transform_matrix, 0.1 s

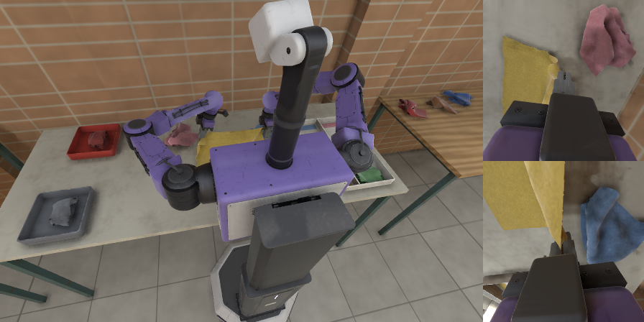R 528 -162 872, -1 0 -100, 100 -2 -1, 6. L 536 171 920, 6 32 -94, 99 6 9, 2. Base. Camera -283 189 1667, 63 -17 -76, -23 -97 3
right matrix: 0.022 1.000 -0.010 0.528 1.000 -0.022 -0.002 -0.162 -0.002 -0.010 -1.000 0.872; gripper: 0.006
left matrix: -0.085 0.994 0.061 0.536 0.945 0.061 0.323 0.171 0.317 0.086 -0.945 0.920; gripper: 0.002
base: 0.000 0.000 0.000

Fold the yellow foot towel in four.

right matrix: 0.023 1.000 -0.005 0.538 1.000 -0.023 -0.001 -0.164 -0.001 -0.005 -1.000 0.859; gripper: 0.004
left matrix: -0.088 0.994 0.066 0.546 0.943 0.062 0.327 0.170 0.321 0.091 -0.943 0.907; gripper: 0.005
